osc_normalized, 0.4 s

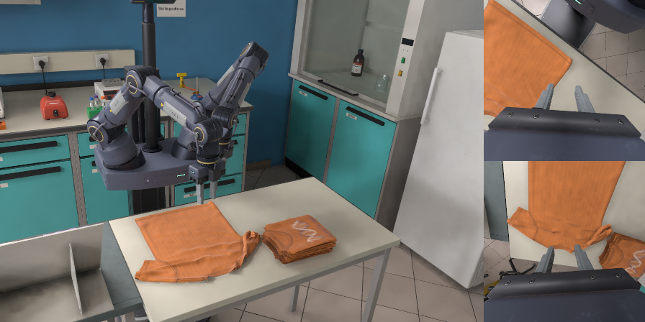R 579 1 228, 0 1 -100, -29 96 1, 40. L 346 148 184, -10 0 -99, -51 86 5, 42. Base. Camera 1613 -455 898, -79 44 -43, 46 89 6

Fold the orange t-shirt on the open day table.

[-0.012, 0.215, -0.121, 0.024, -0.015, -0.389, 0.33, -0.101, 0.015, -0.130, -0.033, 0.038, -0.204, 0.18, 0.000, 0.000, 0.000]
